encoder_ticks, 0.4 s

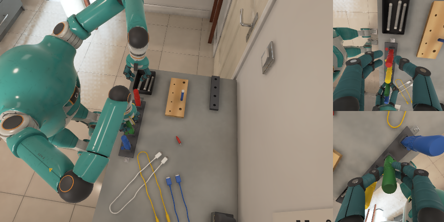R joints 122 60 -68 115 104 -96 -142, 438 -90 116, 0 0 -100, -69 -72 0, 16, tips 0 -17 145, 12 15 145, -12 16 145. L joints 142 63 -83 104 -57 96 73, 438 101 198, -12 0 -99, 99 1 -12, 24, tips 0 21 146, 12 -20 146, -12 -21 146. Torso joints 331. Base. Camera 639 -433 948, -6 46 -89, 99 15 2
3437,2731,1275,3361,3229,961,429,16,0,-17,145,12,15,145,-12,16,145,3665,2764,1103,3233,1401,3139,2882,24,0,21,146,12,-20,146,-12,-21,146,331,0,0,2048

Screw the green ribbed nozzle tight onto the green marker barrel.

3470,2744,1233,3366,3243,988,913,1,0,2,136,12,4,141,-12,-1,138,3665,2765,1104,3233,1401,3140,2882,25,0,21,146,12,-21,146,-12,-20,146,331,0,0,2048
